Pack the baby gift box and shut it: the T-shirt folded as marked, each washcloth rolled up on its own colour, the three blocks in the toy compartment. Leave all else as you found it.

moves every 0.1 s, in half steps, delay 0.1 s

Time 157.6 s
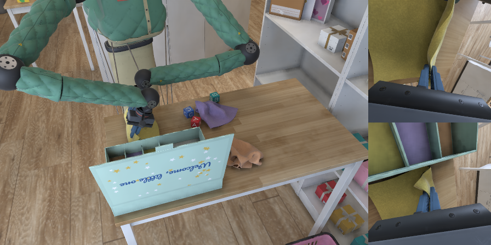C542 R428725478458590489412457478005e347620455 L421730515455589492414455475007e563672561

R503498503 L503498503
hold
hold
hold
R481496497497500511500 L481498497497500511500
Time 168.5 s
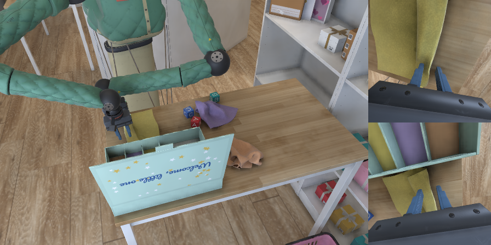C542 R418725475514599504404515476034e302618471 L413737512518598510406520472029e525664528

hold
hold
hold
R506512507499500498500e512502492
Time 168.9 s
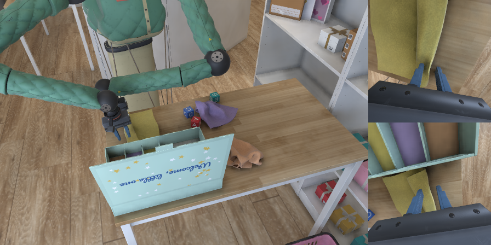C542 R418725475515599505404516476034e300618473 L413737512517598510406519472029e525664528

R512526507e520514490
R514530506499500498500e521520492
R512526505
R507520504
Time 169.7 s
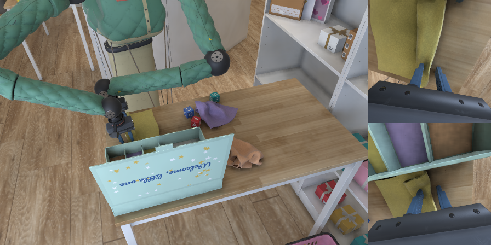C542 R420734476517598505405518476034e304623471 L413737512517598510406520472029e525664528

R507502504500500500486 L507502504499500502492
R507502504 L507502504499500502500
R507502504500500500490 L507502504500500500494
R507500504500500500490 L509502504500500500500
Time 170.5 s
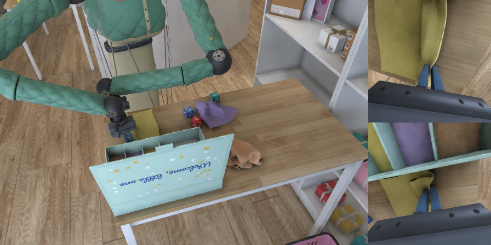C542 R423734477518598505405519476007e305623471 L415736513517598510406519473008e527663529

R505504505 L505502503
hold
hold
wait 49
R504494505496500514500 L505492503496500514500
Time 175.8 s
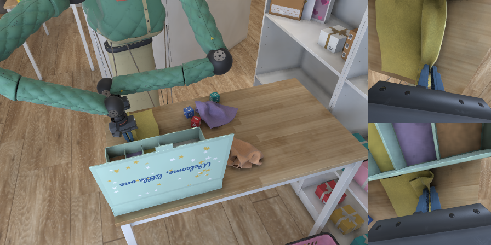C542 R423734477518598505405518476006e306624470 L416736513517598510406519473008e528663529

R506482507493500527500e559490467 L509482504492500529500
R512478507490500532500 L514478504491500534500
R514474506490500532500 L512476507489500536500
R512478507490500532500 L510480507489500536500e569510553
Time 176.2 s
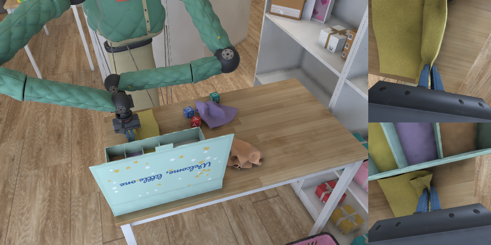C542 R425731477503600501403503475006e316622465 L417734513501600505404503472006e538665535

R510482507491500534500 L510484507491500534500
R512486507491500534500 L512486507491500534500
R517488508491500534500 L519490507491500534500
R523490508491500534500 L523492508491500534500
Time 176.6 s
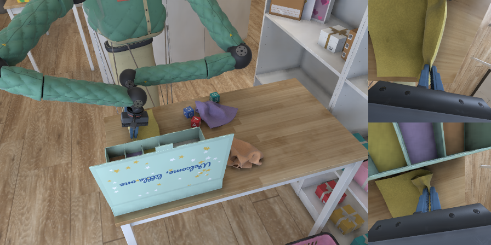C542 R428726478479598495405478476006e332621459 L419730514476597498407476473006e553667547

R526492509491500534500e612502479 L524494510489498534500e566514579
R523496508491500534490 L522498511491498534500
R521500507490500532500 L519502509490500532500
R516508506490500532500 L514510506492500531500
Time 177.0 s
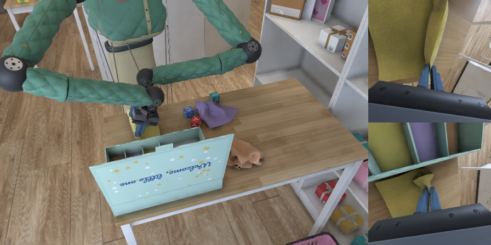C542 R433725480456589488414454478006e354621454 L424729515453588491416452475006e567671564

R514510504490500532500 L514512504492500531500
R514516506492500529500 L514516504490500530500
R512518507493500527500 L512518505491500527500
R507512504495500518500 L507510504495500518500
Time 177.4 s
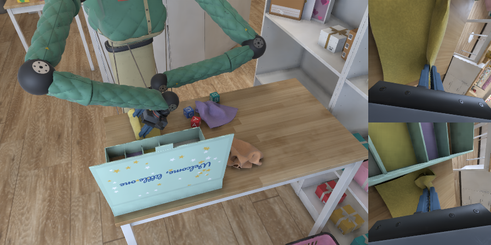C542 R438728481435574483428433483005e376627455 L427733516432572486431431479006e576675582

hold
hold
hold
hold
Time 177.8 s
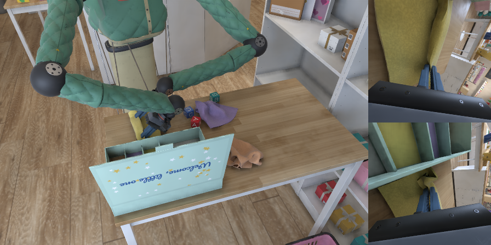C542 R439729481431570482432428484005e378628455 L428734516429568484435427480006e577675584

hold
R501498502 L496500501
hold
hold
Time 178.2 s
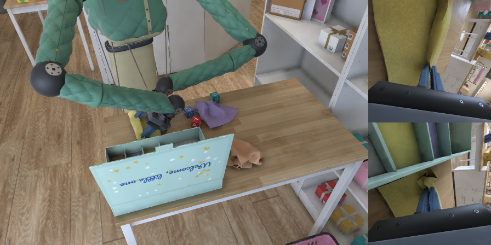C542 R439729481431570482432429484005e378628455 L427734516429568485434427480006e577675584

hold
L497496503500500500505
L497494503500500500516
L496494501
L498494501e502488485
L507494504501500498500
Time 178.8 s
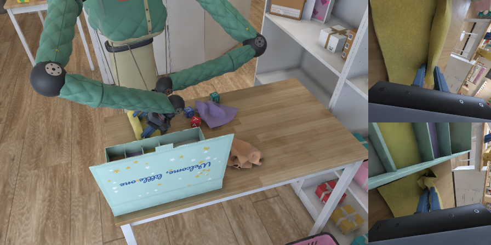C542 R439729481431570482432429484005e378628455 L427733516429568485434427480022e576676584

L519496507500500494500
L521496509502500493500
L519496509502500493500
L514494506502500491500
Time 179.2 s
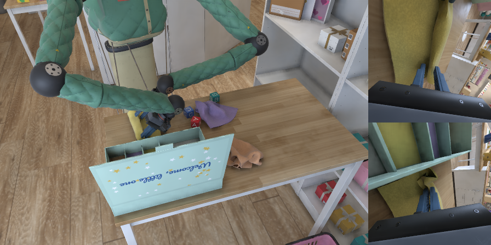C542 R439729481431570482432429484005e378628455 L430733517431571485432429480022e579673583

L509494504503500489500
L502490501505500482500
L499484502509500473500
L499476502509502466500
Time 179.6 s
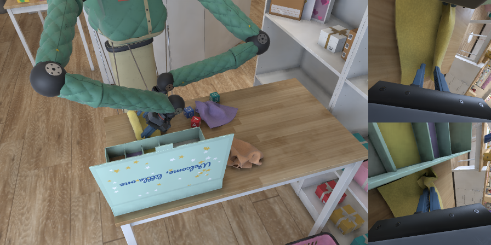C542 R439729481431570481432429484005e378628455 L433732518437577487426436478022e579671581

L498472501509502464500e470464417
L498476501511500464500
L499480502511500464503
L495488504509500466500
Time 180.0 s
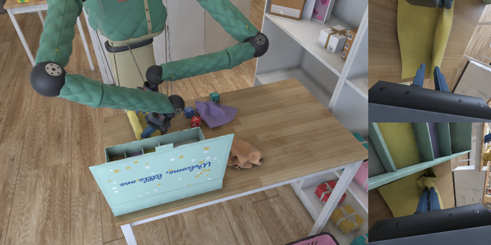C542 R439729481431570482432429484005e378628455 L433727518459591493413458474022e573665565

L492494500508500469504
L483500499508500469500
L476500494510500468504e430482422
L469498494510500468500e425482424
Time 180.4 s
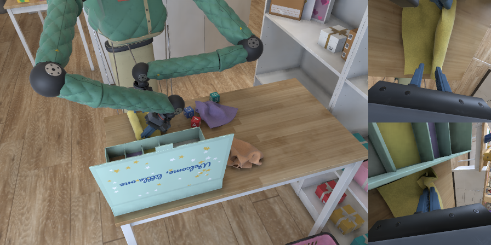C542 R439729481431570482432429484005e378628455 L432726518482598499406482472029e562662550

L464498491508500469503e417484428
L460502490508500471500e411490434
L462502490507500473500
L476500496505500482500
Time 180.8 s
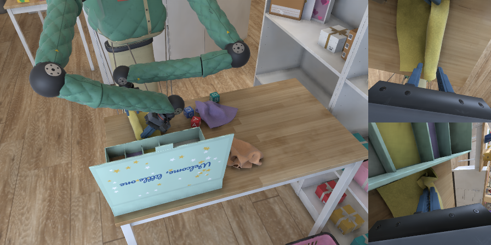C542 R439729481431570482432429484005e378628455 L425726515504600506404506472036e544659534

L492498502
hold
hold
hold
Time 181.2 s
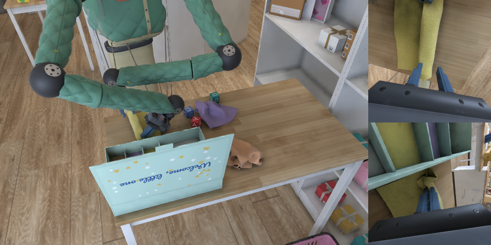C542 R439729481431570482432429484005e379628455 L422726515512599508405514472036e537658530

hold
hold
L501496502
hold
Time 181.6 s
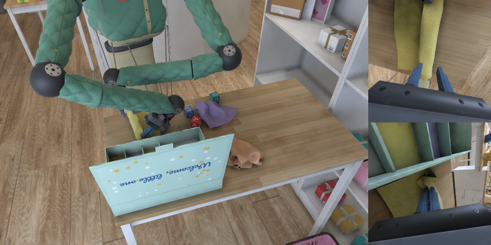C542 R439729481431570482432429484005e378628455 L422726515512599508405514472036e536658530

hold
hold
hold
L499514502500500494500
R503498503 L497530503503500487495
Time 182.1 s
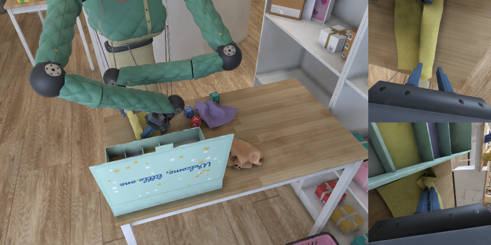C542 R439729481431570482432429484005e378628455 L422726515512599508405514472036e537658530

L496532501504500484500
R503498503 L496524501504500484500
R505498503 L499520502
R505498503498500501514 L499516504
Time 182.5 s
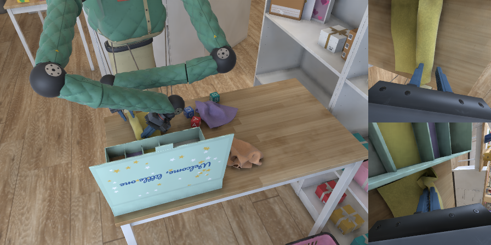C542 R439729481431570482432429484005e379628455 L421733514523597511407525473031e530660528

R502496501498500501506 L503514503500500500500
R501492502500500500517 L503512503
R496492501
R499492502
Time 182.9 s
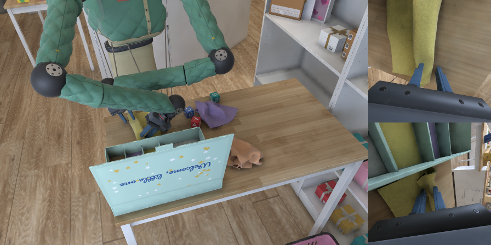C542 R440728481431570481432429484011e379628455 L421736515524596511407526473031e529662528

R510494506501500498500 L501504502
R523494508503500495500
R527494509502500493500
R526494509500500492500
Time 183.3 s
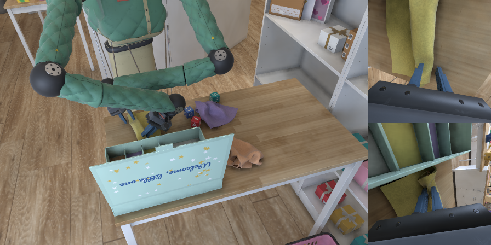C542 R441728482432571482431430483014e379628455 L421736515524596511407526473031e528662528

R519494507500500492500
R512492505504500491500
R507486502505500482500
R503480503508500471500
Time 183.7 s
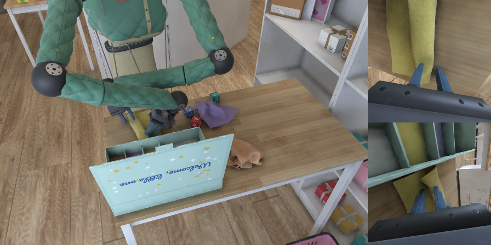C542 R445727483437576483426435482022e379628455 L421736515524596512407526473031e528662528

R501474502509500466500
R501472502509500466500e424480496
R501474502509500466500e421482499 Le504496499
R501480502509500466504e418490504
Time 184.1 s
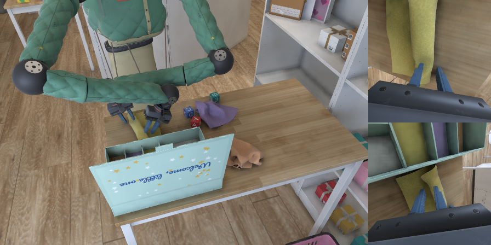C542 R445723483456589488414455479022e364624454 L421736515524596512407527473031e528662528

R498488501509500466500
R492494500508500469507
R485498498508500469500
R476500496508500469511
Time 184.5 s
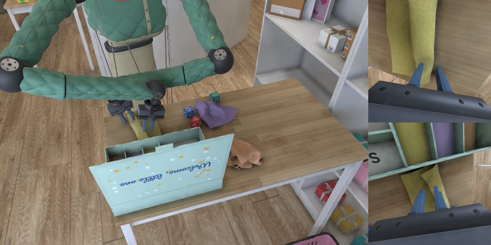C542 R443721482479598494405478476022e347622456 L421736515524596512407527473031e528661528

R469500494510500468500
R465500493510500470508
R460502492508500471500e398496537
R460502492507500473500
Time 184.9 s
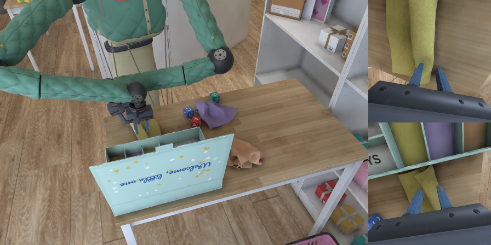C542 R436722480502600501403502476036e324623462 L421736515524596512407527473031e528661528

R476500496503500482500
R494498500
hold
hold
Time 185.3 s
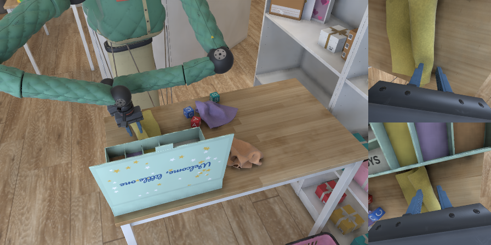C542 R431723479515599504404516476036e311622467 L421736515524596511408527473031e529661528

R503516503503500495500
R504534505503500489496
R504536505504500486500
R504528505503500487500
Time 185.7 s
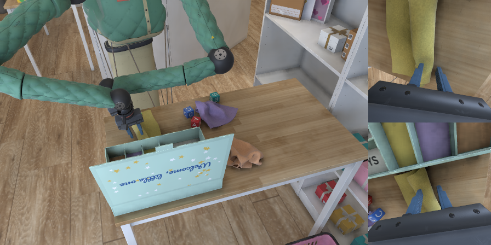C542 R431727479519598506405520476032e310625469 L421736515524596512407526473031e528661528

R504524505502500491500
R503518503e508506498
R503516503
R503510503500500500494 L503502503499500502494
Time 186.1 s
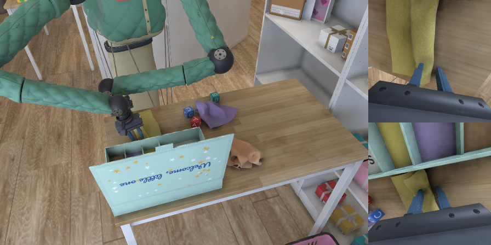C542 R432733479525596508406527477032e309627470 L421736515524596512407527473031e529661528

R504506505 L505502503
R505502505500500500488 L505502503500500500492
R507502504 L505502505
R509502504499500502482 L507502504499500502490
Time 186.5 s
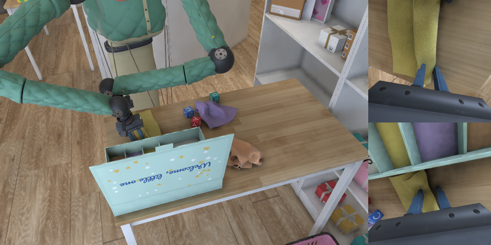C542 R432734480526596508407527477032e309628470 L422736515524596511408527473020e529660528

R509500504 L509502504499500502490
R507502504501500502491 L509502504501500502495
R505504503 L507502504
R505504503500500500494 L507504504500500500495
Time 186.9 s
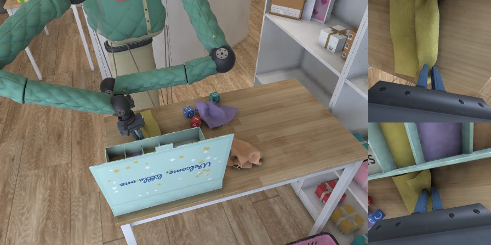C542 R434734480526596508407527476011e311628469 L423736515524596511407526473009e531660528

R505504503498500501494 L505504505500500500495
R504506505 L504504505
L504502505
hold
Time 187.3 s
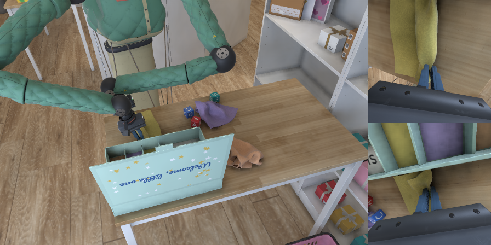C542 R435733480526596507407527476007e311628469 L423736515524596511407526473006e531660529

L504504505
hold
hold
R501496504497500513500 L504494505496500514500
R503486503492500525500 L504486505492500525500
